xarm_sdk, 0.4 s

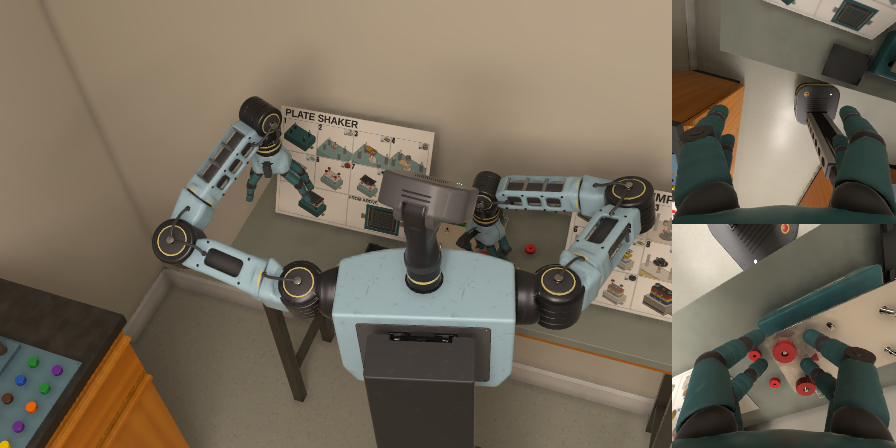R 400 -109 104, 0 0 -100, 65 76 0, 38, tips 19 -27 131, 19 27 131, -19 27 131, -19 -27 131. L 379 347 345, 0 0 -100, 0 -100 0, 112, tips 19 66 131, 19 -66 131, -19 -66 131, -19 66 131. Base. Camera -830 -96 1638, 64 17 -75, 12 -98 -12
right.set_servo_cartesian([400.1, -108.9, 104.3, -179.7, 0.0, 139.8])
right.set_gripper_position(291)
right.move_thumb(18.6, -27.0, 130.8)
right.move_index(18.6, 27.4, 130.9)
right.move_middle(-18.6, 26.8, 131.0)
right.move_ring(-18.6, -27.0, 130.8)
left.set_servo_cartesian([378.8, 347.0, 344.6, 179.9, 0.1, 0.0])
left.set_gripper_position(850)
left.move_thumb(18.6, 66.1, 131.0)
left.move_index(18.6, -66.1, 131.0)
left.move_middle(-18.6, -66.1, 131.0)
left.move_ring(-18.6, 66.1, 131.0)
base.move(0.0, 0.0, 0.0)

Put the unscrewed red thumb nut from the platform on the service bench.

right.set_servo_cartesian([405.6, -124.4, 104.0, -179.6, 0.1, 109.6])
right.set_gripper_position(290)
right.move_index(18.6, 27.3, 131.0)
right.move_middle(-18.6, 26.9, 130.9)
right.move_ring(-18.6, -27.1, 130.8)
left.set_servo_cartesian([379.0, 347.2, 344.5, 180.0, 0.1, 0.0])
